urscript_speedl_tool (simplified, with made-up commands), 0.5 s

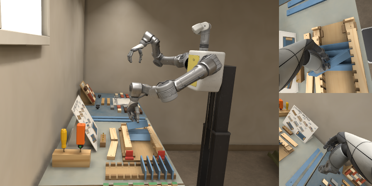R -27 109 2002, 0 100 0, -94 0 -34, 62, tips 12 12 134, 25 90 136, 6 89 136, -11 90 131. L 13 500 1589, 31 84 -45, 48 -54 -69, 3, tips 17 -40 135, 26 -59 136, 7 -60 135, -11 -47 60. Base. Camera 1475, 1 18 98, 100 -6 0

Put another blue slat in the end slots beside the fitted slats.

right: speedl(in_tool([-0.001, 0.000, 0.000, 0.00, 0.00, 0.00]), a=5)
right: rq_move(103)
right: set_thumb([0.000, 0.000, 0.000])
right: set_index([0.000, 0.000, 0.000])
right: set_middle([0.000, 0.000, 0.000])
right: set_ring([0.000, 0.000, 0.000])
left: speedl(in_tool([0.116, -0.160, -0.095, -0.28, -0.29, 0.46]), a=5)
left: rq_move(255)
left: set_thumb([0.000, 0.000, 0.000])
left: set_index([0.000, 0.000, 0.000])
left: set_middle([0.000, 0.000, 0.000])
left: set_ring([0.000, 0.000, 0.000])
set_base([0.000, 0.000, 0.000])
